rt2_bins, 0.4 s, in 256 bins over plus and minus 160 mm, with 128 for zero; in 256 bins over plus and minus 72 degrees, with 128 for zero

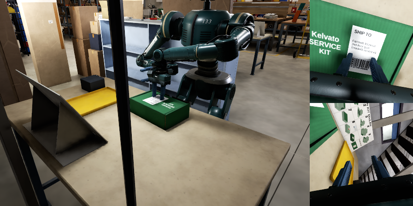R 360 -175 152, 96 -27 -2, 1 -3 100, 50. L 420 -9 94, 9 -2 -100, -6 -100 2, 44. Base. Camera 1152 644 527, -66 -61 -43, -68 74 -1

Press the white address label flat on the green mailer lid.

0 128 128 128 128 128 128 139 125 128 127 128 128 128 152 128 128 128
